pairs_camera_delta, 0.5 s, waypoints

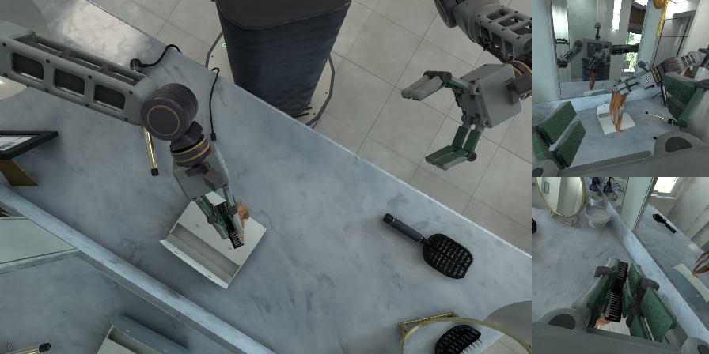R -71 84 675, 34 81 48, -92 40 -3, 16. L 248 -73 571, -88 48 2, -46 -82 -34, 112. Camera 944, 0 -10 -100

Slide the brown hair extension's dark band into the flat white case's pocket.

R: position x=-44 y=+29 z=-42 rotation rx=+1.7 ry=-2.0 rz=-13.2 grip=-8 | L: position x=+0 y=+0 z=+0 rotation rx=+0.0 ry=+0.0 rz=+0.0
